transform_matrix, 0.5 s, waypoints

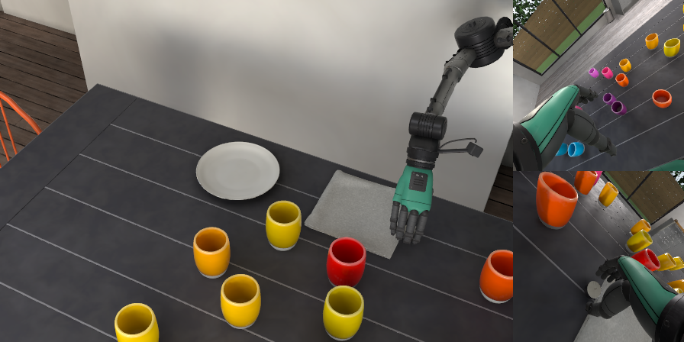R 426 -458 792, 0 0 -100, 98 20 0, 58, tips 15 11 124, 21 83 125, 4 84 125, -12 84 122, -27 86 109. L 424 -80 1160, 0 0 -100, -100 0 0, 96, tips 15 12 123, 21 -106 124, 4 -106 125, -13 -107 122, -28 -104 102. Camera 1415 -343 1858, -64 -32 -69, -45 89 0
right matrix: -0.202 0.979 -0.004 0.426 0.979 0.202 -0.003 -0.458 -0.002 -0.004 -1.000 0.792; gripper: 0.058; thumb: 0.015 0.011 0.124; index: 0.021 0.083 0.125; middle: 0.004 0.084 0.125; ring: -0.012 0.084 0.122; little: -0.027 0.086 0.109
left matrix: 0.001 -1.000 -0.001 0.424 -1.000 -0.001 -0.001 -0.080 0.001 0.001 -1.000 1.160; gripper: 0.096; thumb: 0.015 0.012 0.123; index: 0.021 -0.106 0.124; middle: 0.004 -0.106 0.125; ring: -0.013 -0.107 0.122; little: -0.028 -0.104 0.102

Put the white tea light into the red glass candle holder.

right matrix: -0.201 0.980 -0.003 0.427 0.980 0.201 -0.002 -0.458 -0.002 -0.003 -1.000 0.772; gripper: 0.057; index: 0.021 0.083 0.126
left matrix: 0.000 -1.000 0.000 0.424 -1.000 0.000 -0.001 -0.080 0.001 0.000 -1.000 1.160
